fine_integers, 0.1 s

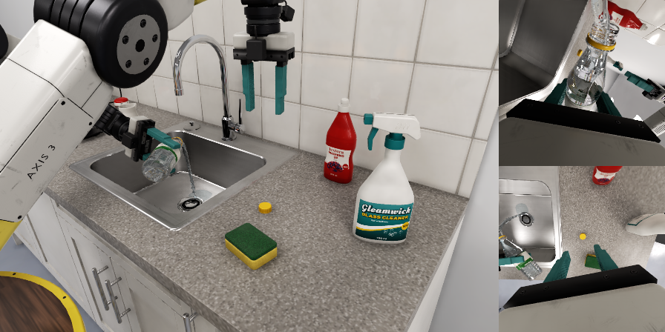R 722 -129 1165, 0 0 -100, 26 -97 0, 55. L 633 105 1013, 8 -97 -22, 25 -20 95, 58. Camera 182 -557 1384, 66 59 -46, 65 -76 -4
72157,-12919,116490,-31123,-4139,-38,5527,63323,10463,101251,17756,2829,-1072,5813

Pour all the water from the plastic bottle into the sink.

72152,-12921,116494,-31123,-4144,-38,5527,63279,10509,101065,17533,3365,-1468,4752
